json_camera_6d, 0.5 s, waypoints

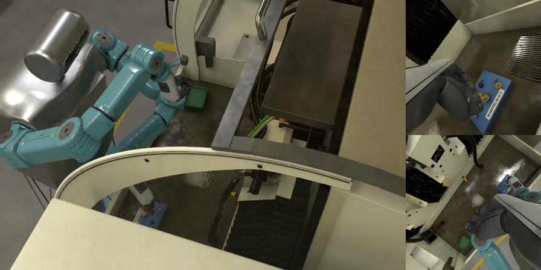R -47 -154 1623, 48 -27 84, -6 94 34, 0, tips 15 48 122, 23 49 125, 8 49 124. L -198 250 1828, 0 61 80, -73 -54 41, 2, tips 18 -33 106, 18 -58 108, 7 -44 65. Base. Camera 1666, 0 -61 -79
{"right": {"position": [-0.047, -0.154, 1.623], "rotation": [0.877, 0.213, -0.430, -0.063, 0.939, 0.337], "gripper": 0.000, "thumb": [0.015, 0.048, 0.122], "index": [0.023, 0.049, 0.125], "middle": [0.008, 0.049, 0.124]}, "left": {"position": [-0.198, 0.250, 1.828], "rotation": [-0.682, 0.582, -0.443, -0.732, -0.543, 0.412], "gripper": 0.002, "thumb": [0.018, -0.033, 0.106], "index": [0.018, -0.058, 0.108], "middle": [0.007, -0.044, 0.065]}, "base": [0.000, 0.000, 0.000]}

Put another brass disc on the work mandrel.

{"right": {"position": [-0.047, -0.154, 1.623], "rotation": [0.877, 0.213, -0.430, -0.063, 0.939, 0.337], "gripper": 0.000, "thumb": [0.019, 0.074, 0.106], "index": [0.019, 0.028, 0.113], "middle": [0.005, 0.039, 0.119]}, "left": {"position": [-0.197, 0.254, 1.832], "rotation": [-0.682, 0.582, -0.443, -0.731, -0.543, 0.413], "gripper": 0.000, "thumb": [0.018, -0.036, 0.105], "index": [0.018, -0.055, 0.106], "middle": [0.007, -0.044, 0.065]}, "base": [0.000, 0.000, 0.000]}
